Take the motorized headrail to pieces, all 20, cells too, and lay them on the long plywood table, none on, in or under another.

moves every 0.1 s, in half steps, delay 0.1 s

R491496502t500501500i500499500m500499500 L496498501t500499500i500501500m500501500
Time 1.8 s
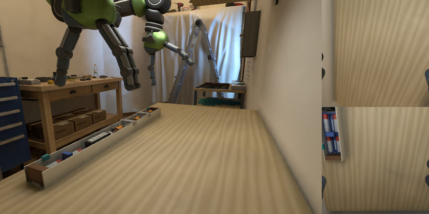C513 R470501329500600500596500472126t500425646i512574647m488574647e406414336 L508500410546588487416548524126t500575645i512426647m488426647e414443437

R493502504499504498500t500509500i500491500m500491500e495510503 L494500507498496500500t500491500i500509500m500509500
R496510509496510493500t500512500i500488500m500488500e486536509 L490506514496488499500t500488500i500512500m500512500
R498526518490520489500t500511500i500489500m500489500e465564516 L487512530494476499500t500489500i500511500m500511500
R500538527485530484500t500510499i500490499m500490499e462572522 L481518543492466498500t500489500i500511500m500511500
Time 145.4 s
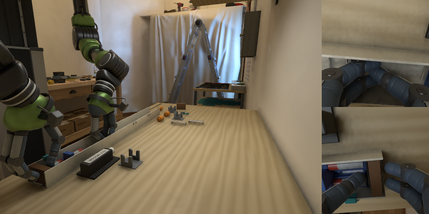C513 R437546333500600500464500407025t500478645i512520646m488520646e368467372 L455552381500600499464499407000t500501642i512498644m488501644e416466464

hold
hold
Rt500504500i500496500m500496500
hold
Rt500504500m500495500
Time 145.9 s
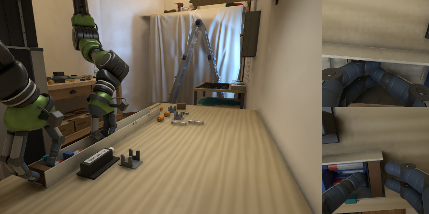C513 R437546333500600500464500407022t500480645i512519646m488519646e368468372 L455552381500600499464499407000t500500642i512498644m488501644e416466464

Rt500504500i500496500m500495500
Rt500504500i500496500m500495500
Rt500504500m500495500
Rt500504500i500496500m500499500
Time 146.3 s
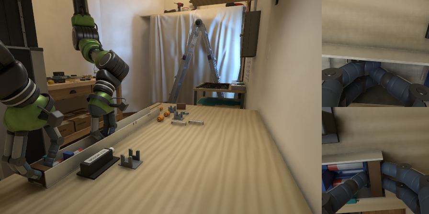C513 R437546333500600500464500407013t500484645i512515646m488514647e368468372 L455552381500600499464499407000t500500642i512498644m488501644e416466464

Rt500499500i500499500m500501500
R500496502t500507497i500495498m500493497
R500490502t500515493i500489496m500487495
R500476502t500521489i500485493m500482492
R500458500t500519491
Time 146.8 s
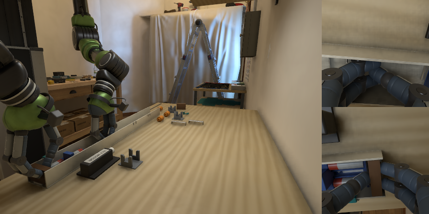C513 R437544333500600500464500407008t500488644i512513646m488513646e368468372 L455552381500600499464499407000t500500642i512498644m488501644e415466464

R500446502i500484493
R500446500
R500456500
R500472500
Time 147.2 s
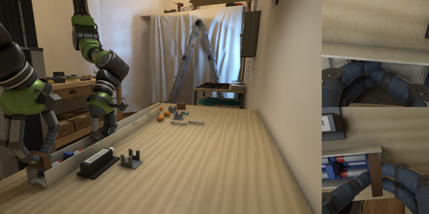C513 R437537333500600500464500407008t500488644i512513646m488513646e367468374 L455552381500600499464499407000t500500642i512498644m488501644e416466464

hold
hold
hold
hold
R518496492
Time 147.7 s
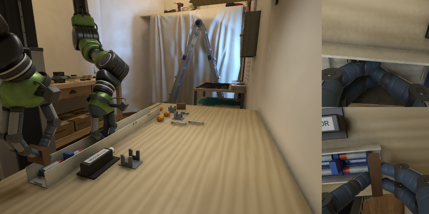C513 R437535333500600500464500407008t500488644i512513646m488513646e367468374 L455552381500600499464499407000t500500642i512498644m488501644e416466464

R537492484
R567488471
R585492463
R582512466
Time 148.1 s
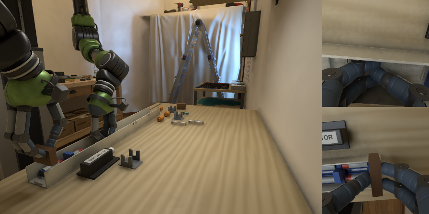C513 R445534330500600500464500407008t500488644i512513646m488513646e374467368 L455552381500600499464499407000t500500642i512498644m488501644e416466464

R562538474
R534556486
R516562494
R504554499
